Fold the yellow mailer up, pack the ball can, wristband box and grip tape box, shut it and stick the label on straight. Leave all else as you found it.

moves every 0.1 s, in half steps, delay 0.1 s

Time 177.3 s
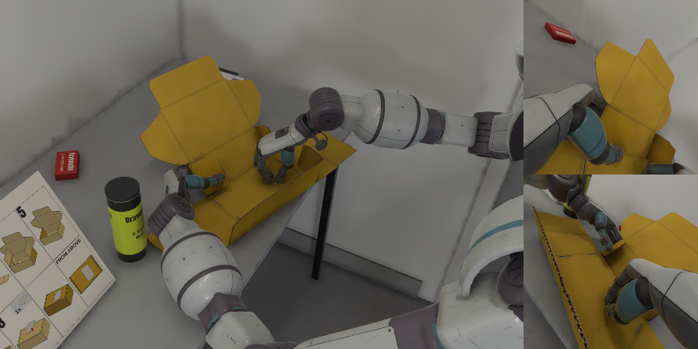C541 R517748535500600500401500515003t521546653i530570655m506569654e656709537 L473741528567527570575475438058t521484653i529403654m506407654e513722374

L503502499498502499500m500505500
Rt500493502i500499500 L503504499m500505500
L503502499m500505500
L503502497m500505500
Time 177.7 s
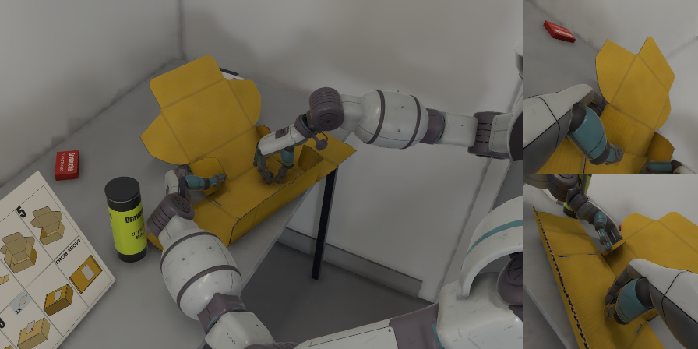C541 R517748536500600500401500515003t521546653i530570655m506569654e656709537 L473741527568527569574474438057t521484653i529401654m506413654e513722374

L503502497t500496500i500502500m500501500
Rt500493501 Lt501490500i500505500m500501499
Ri500501500 Lt501489500i500506500m500502499
Lt500490499i500506499m500504498
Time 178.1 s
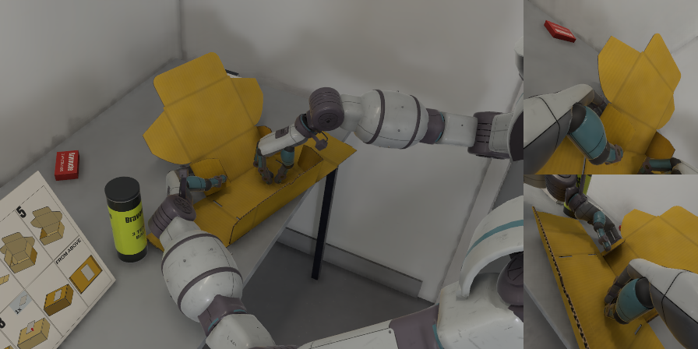C541 R517748535500600500401500515002t521547653i530569655m506569654e656709537 L474741526568527569574474438052t521482653i529403654m506415655e513722372

Lt500492499i500507499m500507498
Lt500493499i500507499m500508499
Lt500493499i500506500m500507499
Lt500493499i500506500m501507499
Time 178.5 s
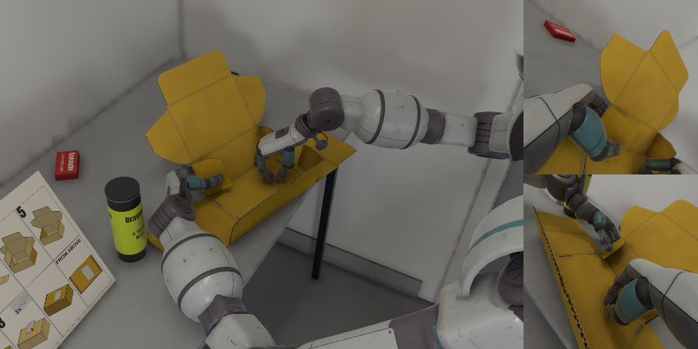C541 R517748535500600500401500515002t521546653i530569654m506569654e656709536 L474741527568527569574474438037t522472653i529411654m506419653e513722372

Rt500494502 Lt500492499i500506500m501507499
Lt500492499i500506499m500508499
Lt500492499i500506499m500508498
Rt500494502 Lt500491499i500506499m500509498
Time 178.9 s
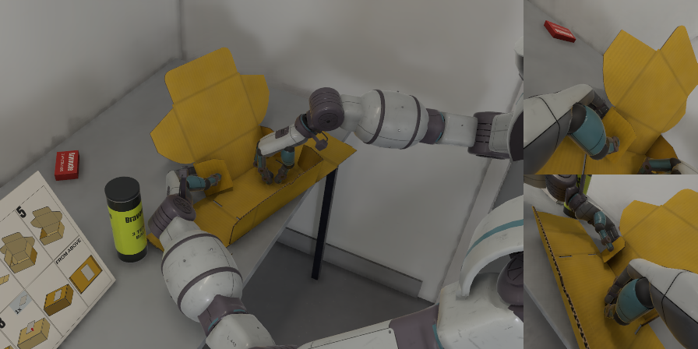C541 R517748535500600500401500515002t521547653i530569654m506569654e656709537 L474741526568527569574474438024t522465652i529418654m506424654e513722372

Lt501491498i500506499m500509497
Lt501491498i500506499m500509497
Lt501491498i500505499m500509497
Rt500494501 Lt500492498i500505499m501509497
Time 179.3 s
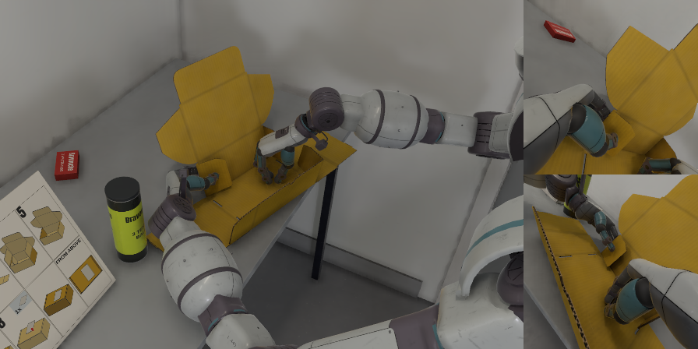C541 R517748535500600500401500515002t521547653i530570655m506569654e656709537 L474741527568527569574474438010t522458651i529425652m506430653e513722373

Lt500492498i500505499m501509497
Lt500492498i500505499m501510497
L500504500500500500500t501490497i500505498m500511496
L501504498504500501500t501488497i500506499m500512496
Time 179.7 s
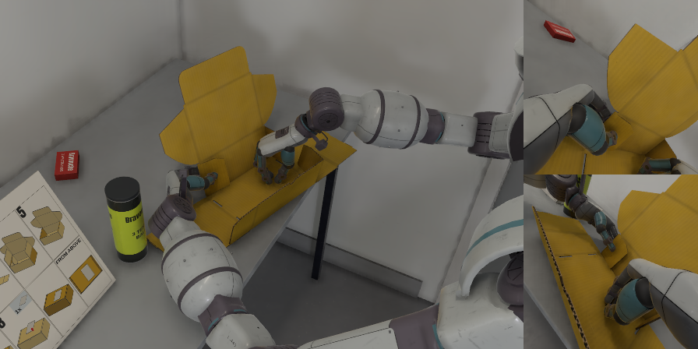C541 R517748535500600500401500515002t521546653i530569655m506569654e656709537 L474741527568527569574474438003t522455651i529430651m506433653e513722373

L503502497505502504500t501486496i500506498m501512495
L505504498506502506500t501484495i500507498m501513495
L504504499505502508500t501482494i500509497m501514494
L505504498506502506500m501515494
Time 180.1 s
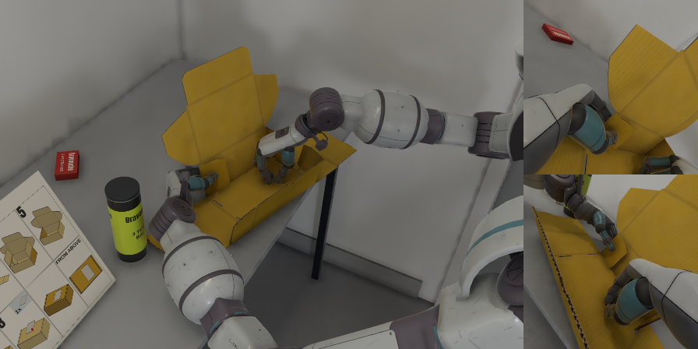C541 R517748535500600500401500515003t521546653i530569654m506569654e656709536 L474741526567527569574479436002t522454651i529432652m506433654e514723372

L505506498506502506500t501481493i500510496m502515493
L507506498506502506500t501480493
L508506496507502505500t501479492i500510496
Rt500495502 L508506496507502505500t501478492m500515492
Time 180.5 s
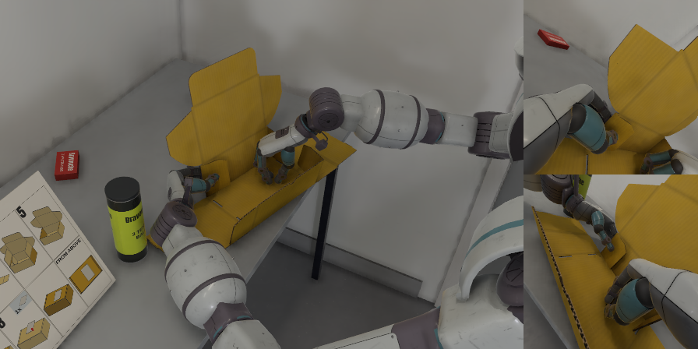C541 R517748535500600500401500515003t521546653i530569654m506569654e656709537 L475740525566527570574487434001t523455652i530433652m507434655e516725372

L507506498507502505500t501477491i499511495
L507506498507502505500t501476490i499511495m499516491
Rt500495501 L507506498507502505500
L507506498506502506500t501474490i500512495m499517491
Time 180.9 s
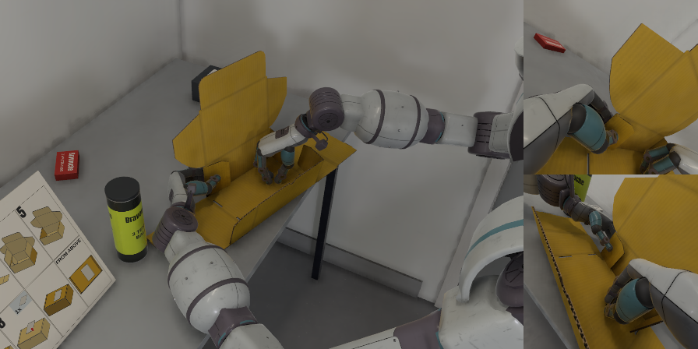C541 R517748535500600500401500515002t521547654i530570655m506569654e656709537 L476740524566526570574494433001t523455652i529433652m508434655e519728371

L505508498507502505500
L504508499t502473489i500513494m501518491
hold
Lt502472488i499514493m500519490
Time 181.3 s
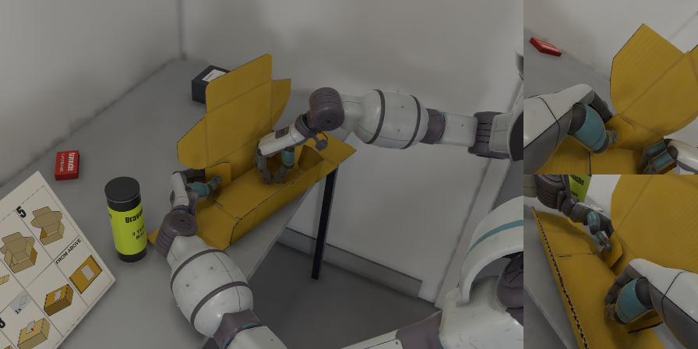C541 R517748535500600500401500515003t521547653i530570655m506569654e656709537 L477740524566525571573500432001t523455652i530433652m507434655e521729372

L504508501498500499500t502471487i499515493
hold
hold
hold
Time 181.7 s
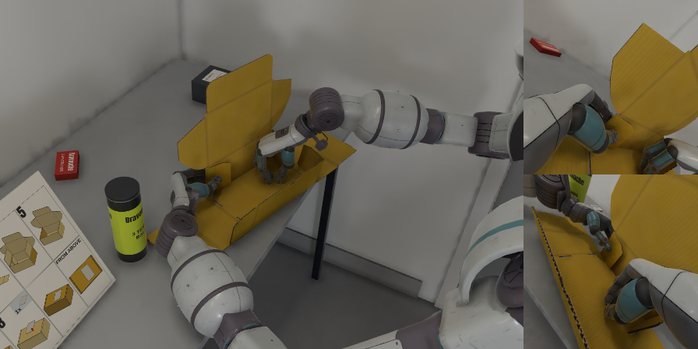C541 R517748535500600500401500515003t521546653i530569655m506569654e656709537 L477740523566526571573501432000t523454652i530433652m507434655e521729371

Rt501496501 L501510503
L501516503
L504518501
L504518501
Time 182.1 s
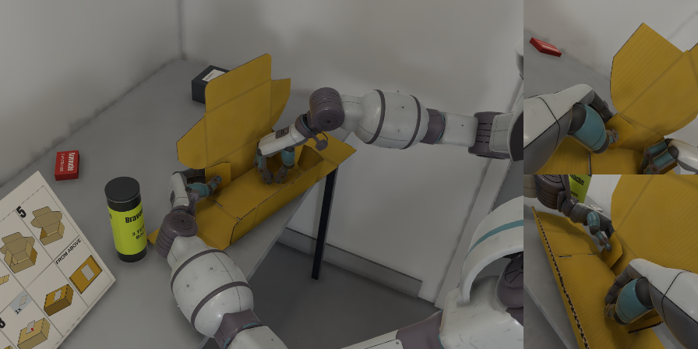C541 R517748535500600500401500515003t521547653i530570655m506569654e656709536 L476741524566525571573501432000t524454652i531433652m508434655e521729372

R502520501i500499500 Lt499472488m500520489
hold
hold
L504520501
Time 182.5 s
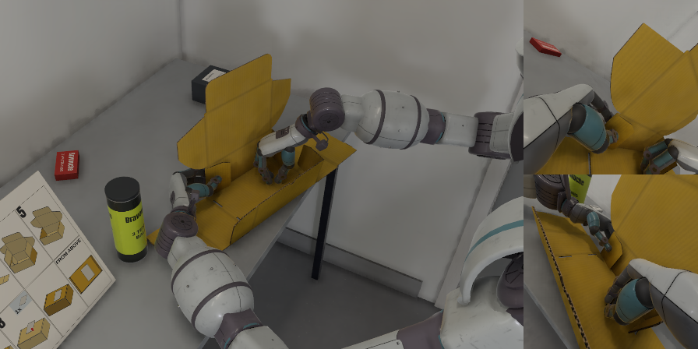C541 R517748535500600500401500515002t521546653i530569655m506569654e656709536 L477741524566525571573501432000t524454652i530433652m504434655e522730372

hold
Lt502468485m504515492
hold
hold
Rt501496502
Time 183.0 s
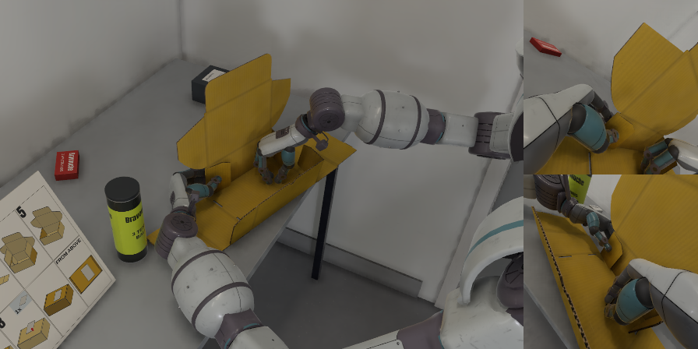C541 R517748535500600500401500515002t521546653i530569655m506569654e656709536 L477741523566525571573501432000t525454651i531433652m507434655e522730372

R504498499t501492502i500504500m500504501
R507460498t501487502i500509500m500508501
R509422499t500485500i500512500m500510500
R511404498t499491499i500511500m500511500
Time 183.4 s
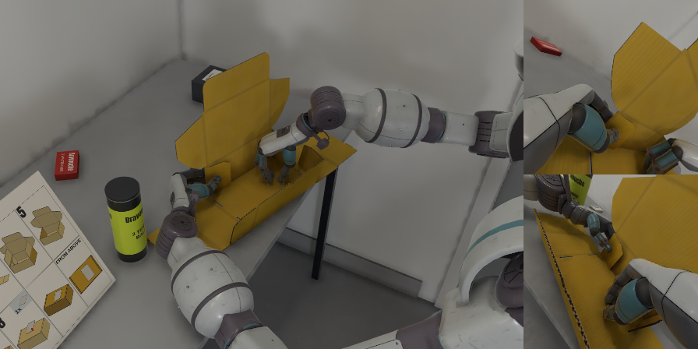C541 R518745535500600500401500515013t522540655i530573655m506573655e657708537 L476741524566525571573501432000t527453651i531432652m509434655e522730372

R515408499500500500500t499493499i500510500m500511500
R521412506501502503500t500493499i500510500m500511500 L504516501
R536432513503502510500t500491499i500511500m500511500 Lt499470486m498517491
R552458521506504519500t500489500i500511500m500511500 L504518499
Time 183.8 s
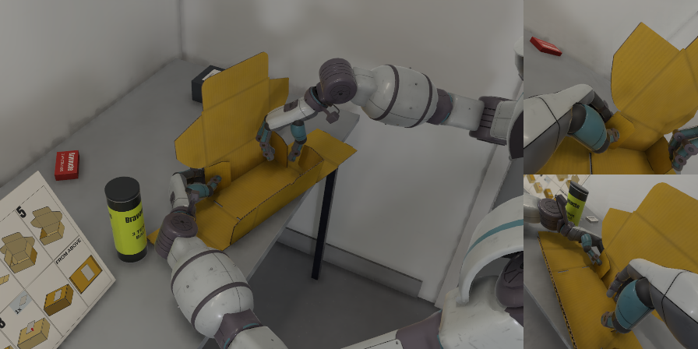C541 R522725535499600501401499516038t521529654i530587655m506587655e658701543 L476741524566525571573501432000t527453651i531432652m509434655e522730372

R563480525506504524500t500489500i500511500m500511500e617440506 Lm500515492
R558490523505502521500t500488500i500511500m500511500
R547496517505502517500t500488500i500511500m500511500 L504516499
R540502512505504517500t500488500i500511500m500511500
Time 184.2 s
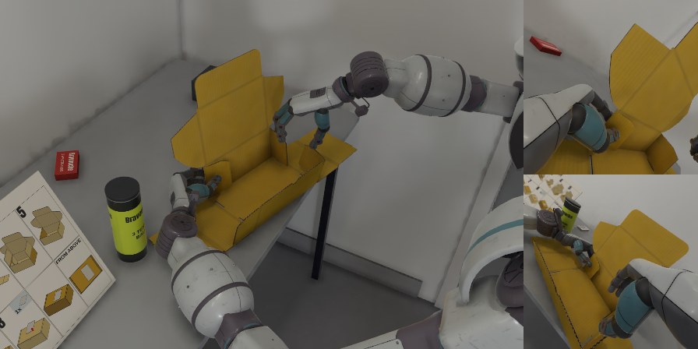C541 R533718540484599506403483518065t521516654i530601655m506601655e679689544 L477741524566525571573501432000t527453651i531431652m502436654e522730372

R540502512505504515500t500489500i500511500m500511500e572488473 L502516501t499470486m504512494
R542506513505502515500t500489500i500511500m500511500e566526452
R546508515505502517500t500489500i500511500m500511500e564560430
R548514515505504517500t500489500i500511500m500511500e562578412 L503516499
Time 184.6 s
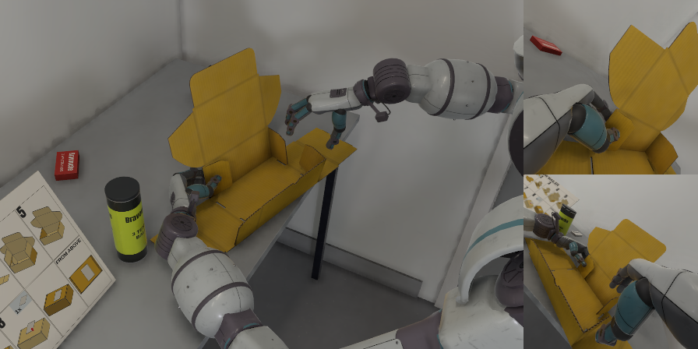C541 R541717542472596510406471519093t521501654i530615655m506615655e694688538 L477742524566525571573500432000t528452651i531431652m504436655e522730372

R551516517506504517500t500489498i500510499m500511499e561576403
R558522517507504522500i500507499m500508500
R568530518508506524500m500505500
R576538519509506527500
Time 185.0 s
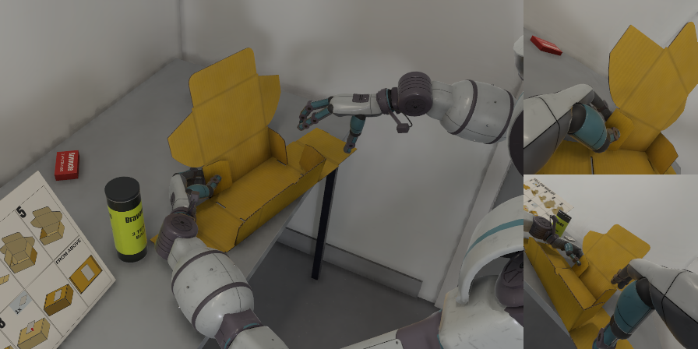C541 R552720546459590515412457519119t521488652i530629654m506628654e709702518 L476742524566525571573500432000t529452651i531430652m504436655e522730372

R580546520511506529500 L504516499
R579554522512506532500e582470421
R575560523511508534500
R568570523509508533500
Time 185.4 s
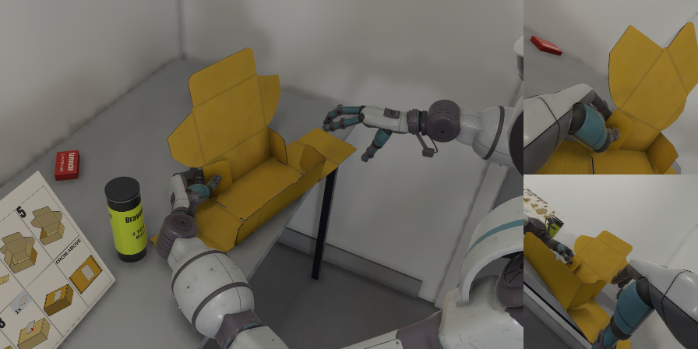C541 R568728550442578523424437519119t521487652i530628654m506630655e727700498 L477742524566525571573501432000t529452651i531430653m504436655e522730372

R563576521509506533500
R555580520512506532500e509492493 Lt497472487i499519492
R548586520510506531500
R536592517509506533500
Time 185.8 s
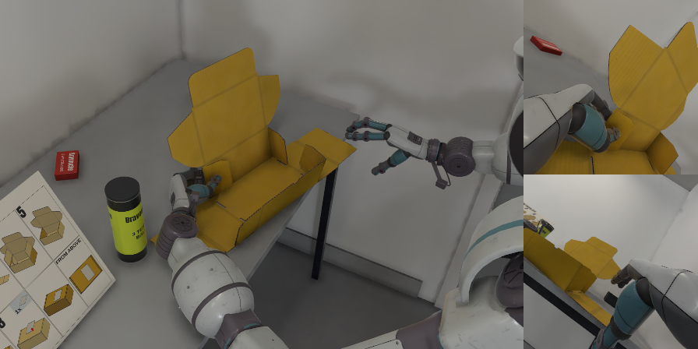C541 R582741555426559532443419516119t521486652i530628654m506630655e735692494 L477742524566525571573501432000t529452651i531430653m504436655e522730372

R527594518510506531500
R517598519510506531500
R508598520510506531500 L502516501
R495600519510506531500
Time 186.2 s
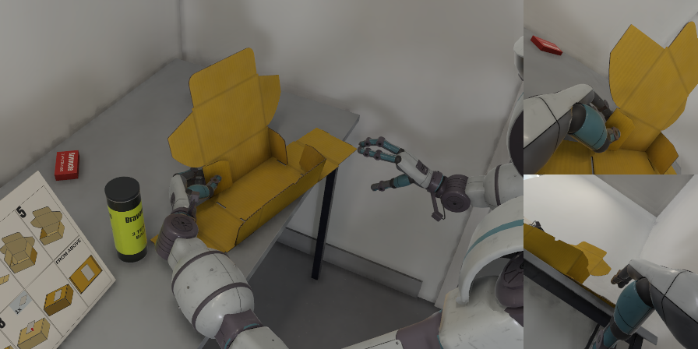C541 R588759559416536540465407511119t521486652i530628654m506630655e727706491 L477742524566525571573500432000t529452651i532430653m504436655e522730372

R485598518510506531500
R468584523508506526500 L504516499
R449564528505504521500
R429538536502502511500
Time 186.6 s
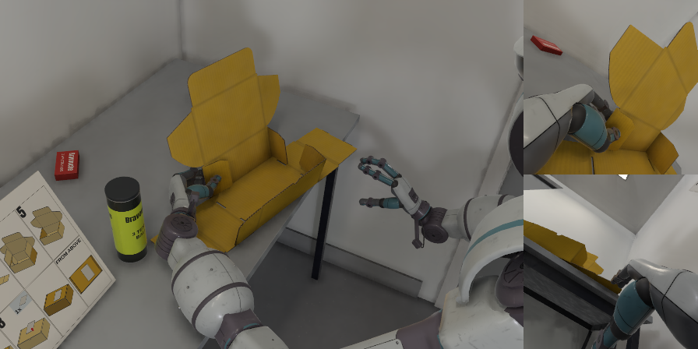C541 R587778563412513545488401505119t521486652i530628654m506630655e706727488 L476742524566525571573500432000t530452651i532430653m504437654e522730372

R419516543
R438502535499502497500
R473500516 Lt495471487i497519491m502511494
hold
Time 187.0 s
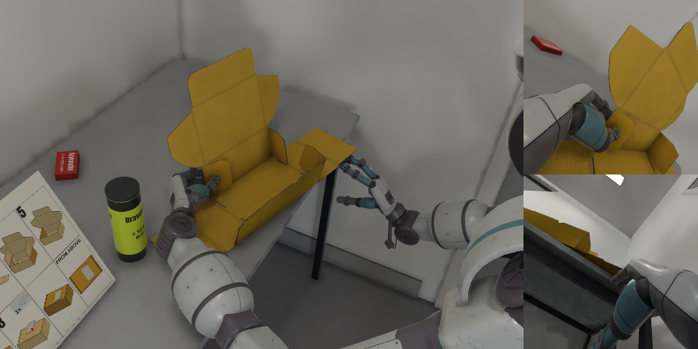C541 R572782571412506546494400503119t521486652i530628654m506630655e687735492 L476742524566525571573500432000t530452651i532430653m504437654e522730372

hold
hold
hold
R497502501
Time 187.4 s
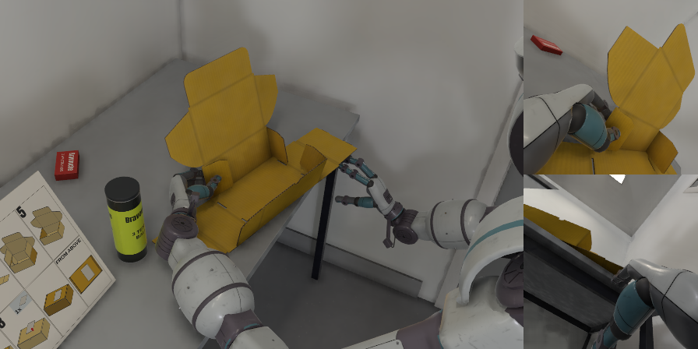C541 R572782571412508547493400503119t521486652i530628654m506630655e688735492 L477742524566525571573500432000t530451651i531429653m504437654e522730372

R497504501
L503516499t494473487i498521490
R499502502
hold
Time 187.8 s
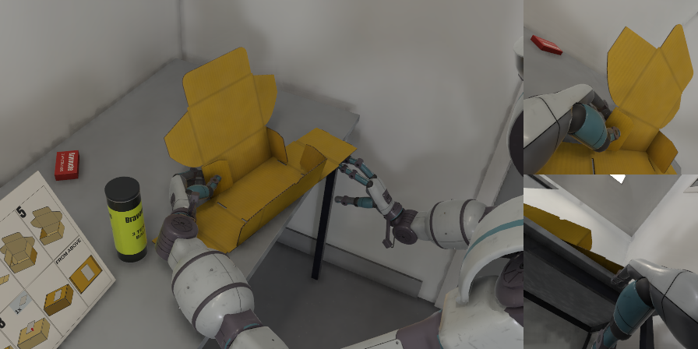C541 R572782571412508547493400503119t521486652i530628654m506630655e687735492 L477742524566525571573500432000t530451651i531429653m504437654e522730372

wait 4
Lt493473487i499522490m502509495
hold
hold
hold
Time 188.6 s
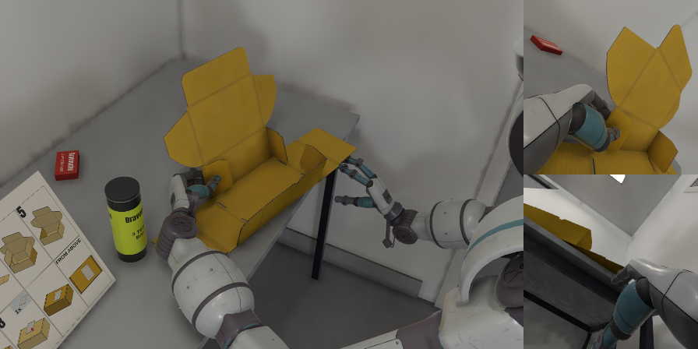C541 R572782571412508547493400503119t521486652i530628654m506630655e687735492 L477742524566525571573500432000t530451651i530429653m505437654e522730372

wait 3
L503508499499502502500t492474488
L503502497501502504500
L505502498504500506500
L505502498508500507500
L505502498507500509500
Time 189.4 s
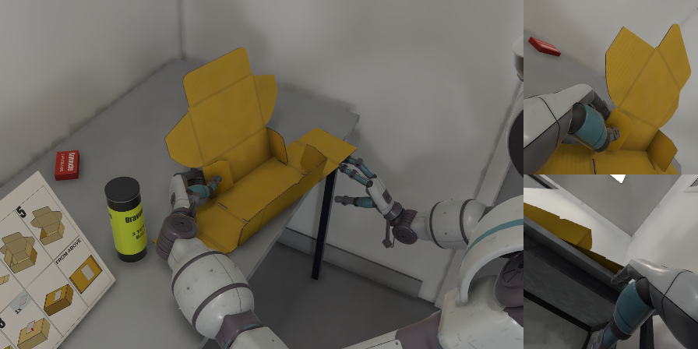C541 R571782572412508547493400504119t521486652i530628654m506630655e687735492 L477742523566526571573503432000t529451651i530429653m505437654e523731372

L507506498505500508500t492476489i500520491m501508496
L507510498506500506500t491482492i500516493m501506497
L511514498506500506500
L515520499506502506500t491483493i499514494m501506497
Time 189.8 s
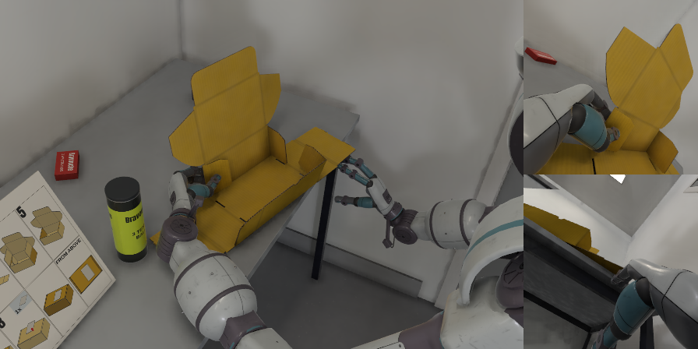C541 R572782571412508547493400503119t521486652i530628654m506630655e687735492 L476740523563526573573513432000t528452651i530429653m505437655e525732372

L497506503499500497500t491483493
hold
L497506503498500499500
hold
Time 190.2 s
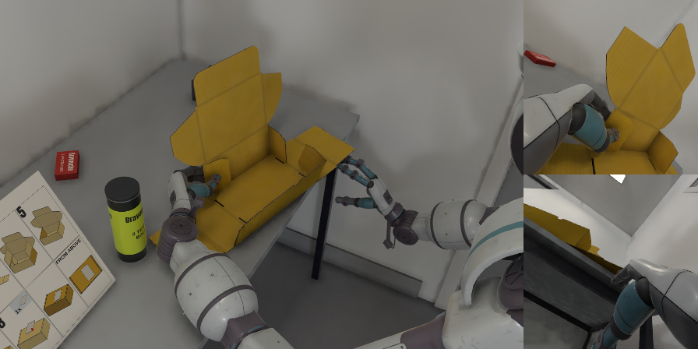C541 R572782571412508547493400503119t521486652i530628654m506630655e687735492 L476739522563526573573514433000t527452651i529429652m506436655e525732373

hold
Lt492481492i500516494
Lt493477490i500518492m500508496
Lt494476489i500519492e492492493
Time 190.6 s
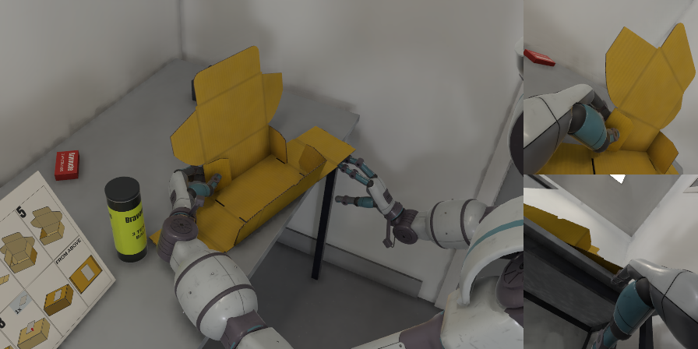C541 R572782572412508547493400503119t521486652i530628654m506630655e687735492 L476739523563526573572514432000t527452651i529430652m506436655e525732373

Lm501508496e470480478
Lt495472487i500521490e453470470
Le451466471
Lm501509495e452464474
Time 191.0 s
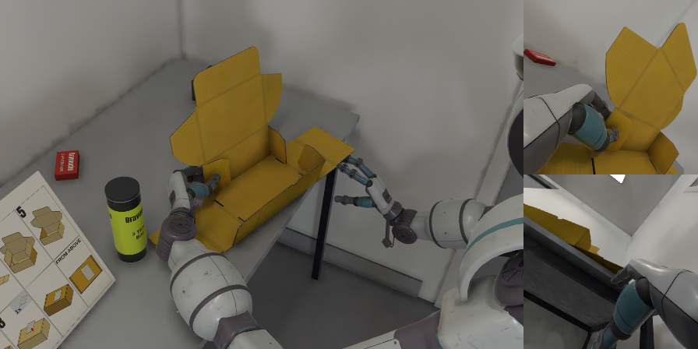C541 R571782572412508547493400503119t521486652i530628654m506630655e687735492 L476740523563526573572513432000t527452651i530430653m505436655e519728369

Li499520491m501510495e454462479
Le457464482
Le461464486
Li497518492e464466489
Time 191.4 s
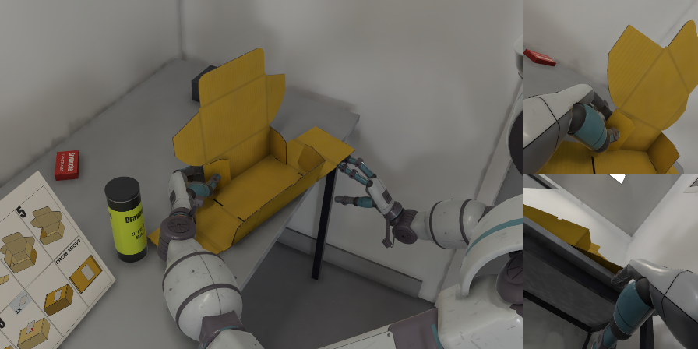C541 R571782572412508547493400503119t521486652i530628654m506630655e687735492 L476739523563526573573513433000t528452651i532430653m506436655e509720364

Lt494473488i497516493e467466492
Lt494477490i498515493m500509495e470466494
Lt493483493i500513495m500506497e472468496
Le475472497
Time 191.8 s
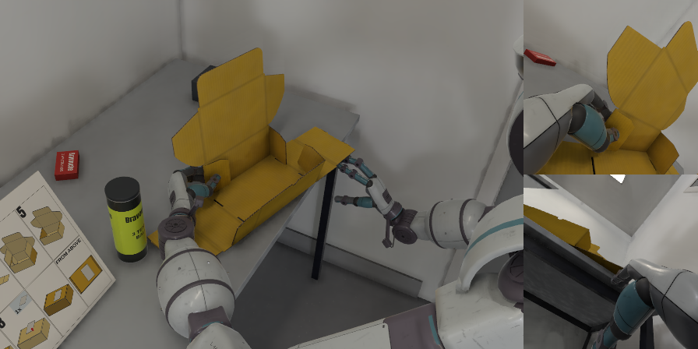C541 R571782572412508547493400503119t521486652i530628654m506630655e687735492 L476739523563526573573513433000t527452651i530430653m506436655e502713362

Lt494481492i499514494
Lt495477490i499516493m501508496
Lt496473488i499518492m501509496
Lt495478490i499516493m501507496
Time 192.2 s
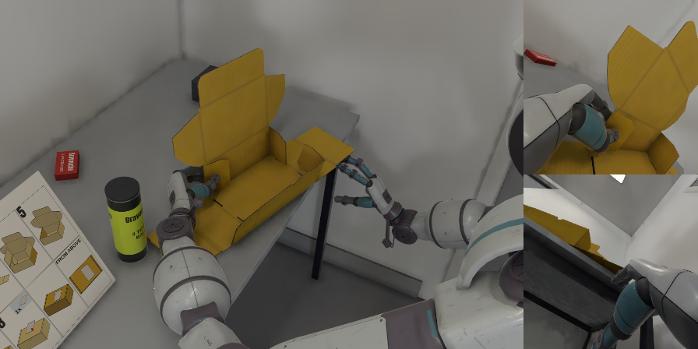C541 R571782572412508547493400503119t521486652i530628654m506630655e687735492 L476740523563526573573513432000t527452651i531430653m505435655e499709361

Lt495479491i498514494
Lt495477490i498515493m501508496
Li499516493
Lt495483493i500513494m501507497
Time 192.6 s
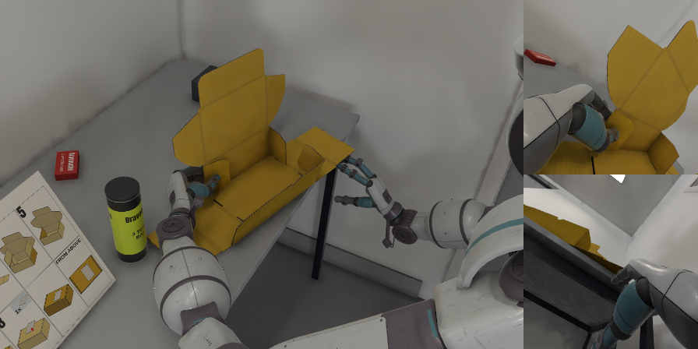C541 R571782572412508547493400504119t521486652i530628654m506630655e687735492 L476740523563527573572513432000t527452651i530430653m505435655e499709362

hold
Lt495481492i499514494
Lt496477490i499516493m500509495
Li499517493
Lt496483493i500513494m500507496
Lm501505497
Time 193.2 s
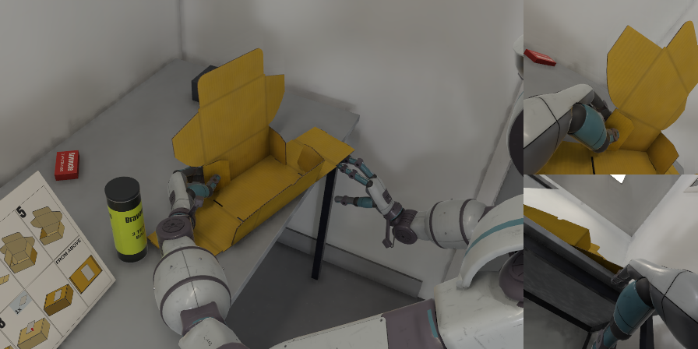C541 R572782572412508547493400504119t521486652i530628654m506630655e687735492 L476740523563527573572513432000t526452651i530430652m505436655e499709362

L500504500i500513495m501505498
L500506500t496481492i500514494
L500508500t497477490i499517493m501507496e509512503
L500508500t498474488i499519491m502509495
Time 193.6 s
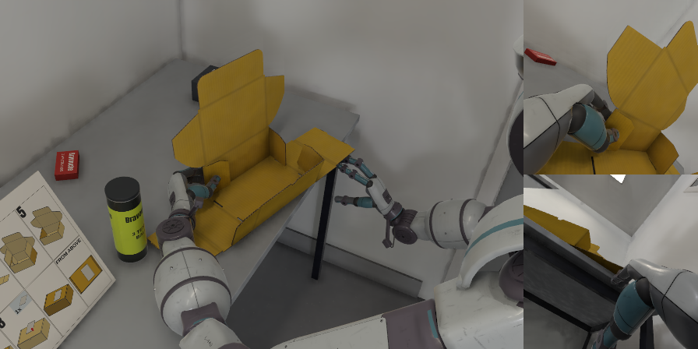C541 R572782572412508547493400504119t521486652i530628654m506630655e687735492 L476740523563527573572513432000t526452651i530430653m505435655e499710362

L500508500t498472487i499520491e513514505
L502504501t498473488i500521491m501510496
L505506498t497480492i500517493m501509496e511514498
L506506496t497476490i499518493m501510496
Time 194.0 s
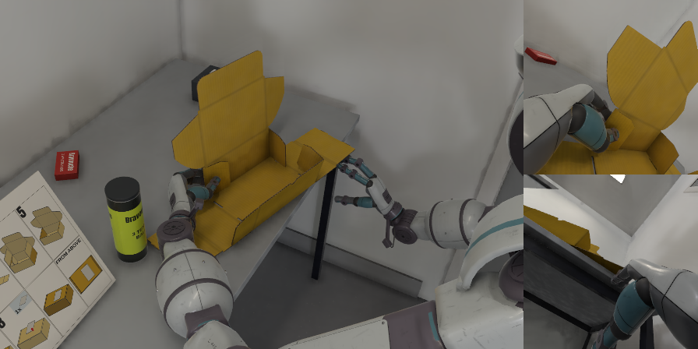C541 R572782571412508547493400503119t521486652i530628654m506630655e687735492 L476741523563526573572513432000t527452651i531430653m505436655e501712362

L506506494t497472488i498519492
L506506494t498470487i498520491m501512494
L506506496m501513494
Li499521490
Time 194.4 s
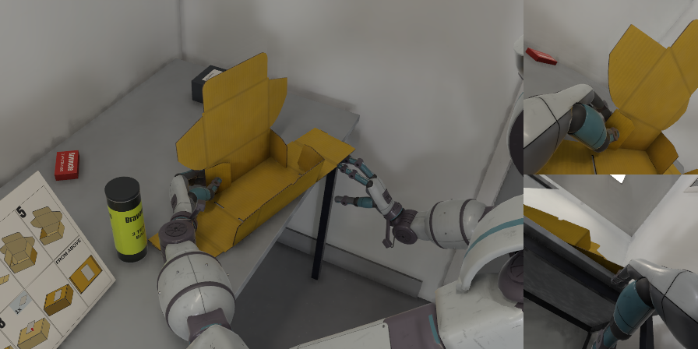C541 R572782571412508547493400504119t521486652i530628654m506630655e687735492 L477741522563526573573514433000t527452651i530430653m505435656e502714361

Li500523489m502512494
Li499522490m502510495
Li497520491
Li498521490m501512494
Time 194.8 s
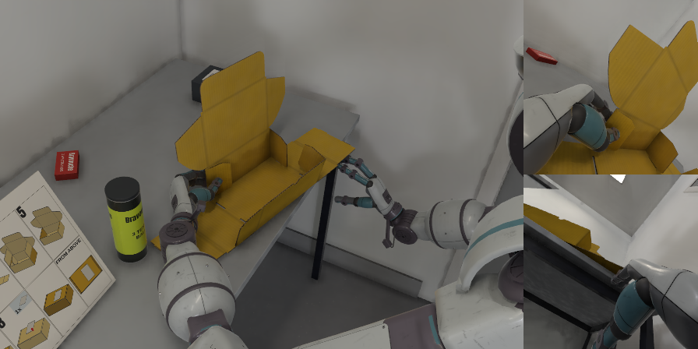C541 R572782571412508547493400503119t521486652i530628654m506630655e687735492 L477741522563526573573514433000t527452651i529430653m506436656e502714361

Li501524489
Li499522490m501511494
hold
Li501524489
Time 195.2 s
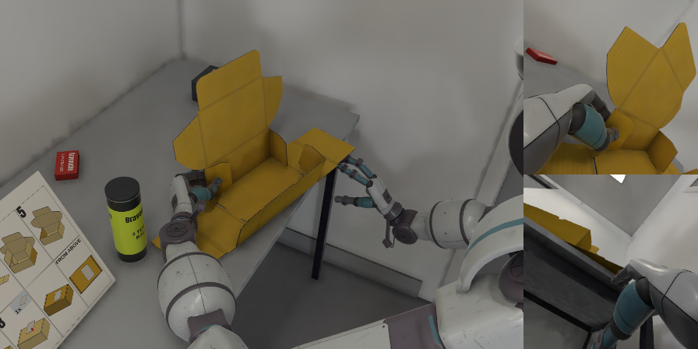C541 R572782571412508547493400503119t521486652i530628654m506630655e687735492 L477741522563526573572514432000t527451651i528430653m505436656e502714361

hold
hold
Lt498472487i502525488
hold
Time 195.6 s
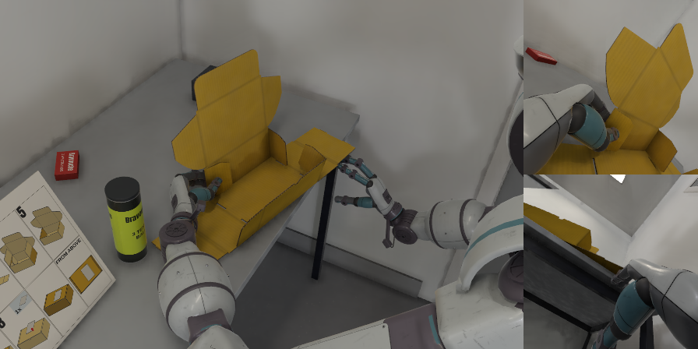C541 R572782571412508547493400503119t521486652i530628654m506630655e687735492 L477741522563526573572514432000t527451651i527430653m505436655e502714361

hold
R501490504500498500500 Li500523490
R500474511500494500500
R500464513499492502500 Li498520491m501510495
